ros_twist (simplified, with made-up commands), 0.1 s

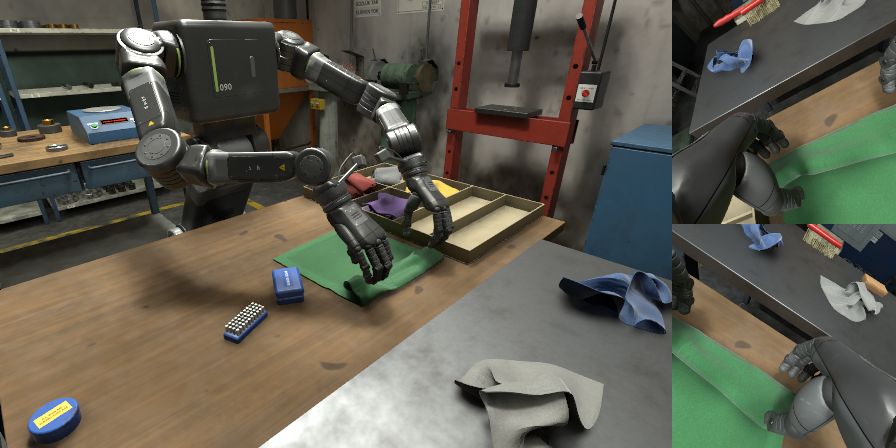R 618 -92 870, -6 17 -98, 100 0 -6, 53, tips 14 13 124, 21 81 126, 4 81 125, -13 81 122, -28 83 110. L 622 85 868, -6 -18 -98, -100 0 6, 53, tips 15 -13 124, 21 -81 125, 4 -81 125, -13 -81 121, -27 -83 109. Base. Camera 1051 -616 1272, -64 64 -42, 71 70 -2

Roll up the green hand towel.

right_twist: {linear: {x: 0.015, y: -0.003, z: -0.036}, angular: {x: 0.07, y: 0.39, z: 0.00}}
right_gripper: {position: 0.053}
right_thumb: {thumb_x: 0.000, thumb_y: 0.000, thumb_z: 0.000}
right_index: {index_x: 0.000, index_y: 0.000, index_z: 0.000}
right_middle: {middle_x: 0.000, middle_y: 0.000, middle_z: 0.000}
right_ring: {ring_x: 0.000, ring_y: 0.000, ring_z: 0.000}
right_little: {little_x: 0.000, little_y: 0.000, little_z: 0.000}
left_twist: {linear: {x: 0.012, y: -0.001, z: -0.026}, angular: {x: 0.00, y: 0.46, z: 0.00}}
left_gripper: {position: 0.053}
left_thumb: {thumb_x: 0.000, thumb_y: 0.000, thumb_z: 0.000}
left_index: {index_x: 0.000, index_y: 0.000, index_z: 0.000}
left_middle: {middle_x: 0.000, middle_y: 0.000, middle_z: 0.000}
left_ring: {ring_x: 0.000, ring_y: 0.000, ring_z: 0.000}
left_little: {little_x: 0.000, little_y: 0.000, little_z: 0.000}
cmd_vel: {linear: {x: 0.000, y: 0.000}, angular: {z: 0.00}}
